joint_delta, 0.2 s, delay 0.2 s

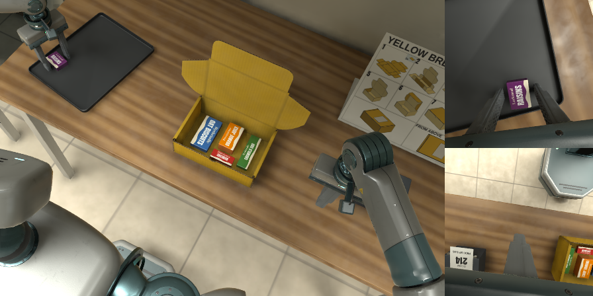R joints 88 77 -74 121 -83 102 -134, 456 -437 979, 0 0 -100, 1 100 0, 0. L joints 102 60 -123 94 95 -67 103, 593 463 800, 0 0 -100, -95 32 0, 62. Torso joints 643. Base. Camera 41 -287 1861, 44 12 -89, 43 -90 9

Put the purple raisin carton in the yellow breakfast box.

L500499500498501499499472 B500500500
